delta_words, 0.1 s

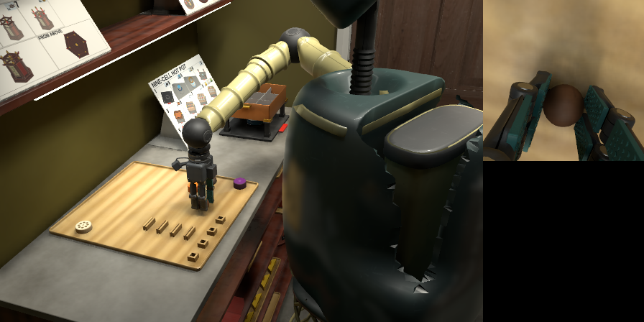R -144 791 1220, 0 100 0, 35 0 94, 36. Base. Camera 828, -1 47 88, 100 3 0

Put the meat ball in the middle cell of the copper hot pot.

R right 3 up 16 away 11 close 4 B500500500
